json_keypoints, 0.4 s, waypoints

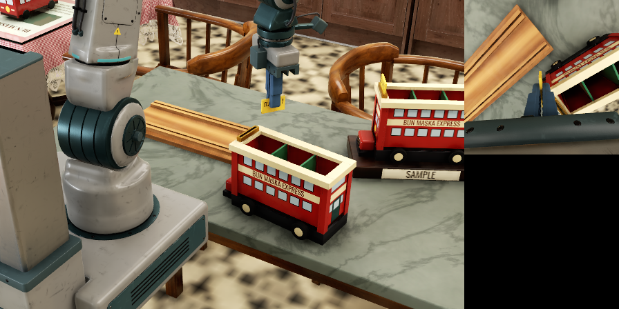R 414 -125 187, 0 0 -100, -60 -80 0, 3. Base. Camera -647 -651 774, 74 43 -52, 51 -86 1
{"arm": {"points": [413.6, -124.4, 306.6, 421.0, -115.4, 186.6, 407.3, -133.8, 186.6]}, "base": [0.0, 0.0, 0.000]}

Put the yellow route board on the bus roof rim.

{"arm": {"points": [344.7, -114.2, 313.4, 346.1, -104.1, 193.5, 342.9, -123.8, 193.4]}}
